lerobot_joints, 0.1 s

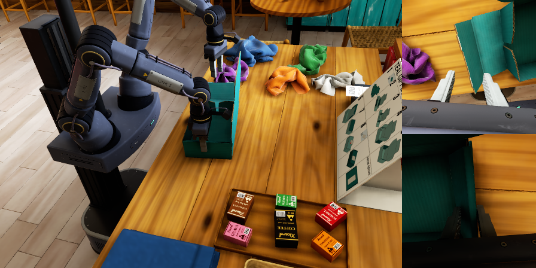R joints -18 38 -3 94 -19 55 16, 483 -104 52, -1 3 -100, 19 -98 -4, 25. L joints 4 13 8 103 -21 66 3, 417 244 144, 1 -5 -100, -15 -99 5, 45. Torso joints 430. Base. Camera 842 -902 808, -33 71 -63, 93 35 -9
{"right_j1.pos": -17.9, "right_j2.pos": 37.9, "right_j3.pos": -3.5, "right_j4.pos": 94.1, "right_j5.pos": -18.7, "right_j6.pos": 54.8, "right_j7.pos": 15.7, "right_grip.pos": 23, "left_j1.pos": 4.4, "left_j2.pos": 12.6, "left_j3.pos": 7.7, "left_j4.pos": 103.5, "left_j5.pos": -20.7, "left_j6.pos": 65.9, "left_j7.pos": 3.1, "left_grip.pos": 41, "t1.pos": 430.0, "forward.pos": 0.0, "left.pos": 0.0, "turn_left.pos": 0.0}

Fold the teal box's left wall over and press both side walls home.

{"right_j1.pos": -17.8, "right_j2.pos": 38.0, "right_j3.pos": -3.5, "right_j4.pos": 94.1, "right_j5.pos": -18.7, "right_j6.pos": 54.7, "right_j7.pos": 15.7, "right_grip.pos": 22, "left_j1.pos": 5.3, "left_j2.pos": 11.2, "left_j3.pos": 5.8, "left_j4.pos": 103.8, "left_j5.pos": -19.5, "left_j6.pos": 65.6, "left_j7.pos": 9.2, "left_grip.pos": 38, "t1.pos": 429.9, "forward.pos": -0.1, "left.pos": -0.1, "turn_left.pos": 0.0}
